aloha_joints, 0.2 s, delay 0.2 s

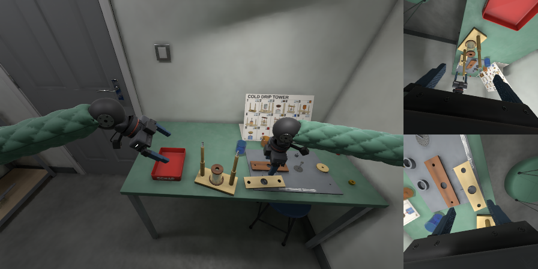R joints 66 75 -77 135 72 -86 -14, 541 -356 160, 9 -5 -99, -96 28 -10, 73. L joints 73 57 -72 136 90 -58 -19, 559 69 304, 9 -65 -75, 99 -3 15, 109. Torso joints 680. Base. Camera 145 -11 690, 76 -9 -64, -12 -99 0
[1.280, 0.998, -1.259, 2.368, 1.571, -1.008, -0.331, 0.99, 1.150, 1.312, -1.350, 2.359, 1.253, -1.509, -0.240, 0.66, 0.680, 0.000, 0.000, 0.000]

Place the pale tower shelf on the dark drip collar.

[1.280, 0.998, -1.259, 2.368, 1.572, -1.008, -0.332, 0.99, 1.055, 1.353, -1.409, 2.347, 1.081, -1.384, -0.427, 0.66, 0.680, 0.000, 0.000, 0.000]
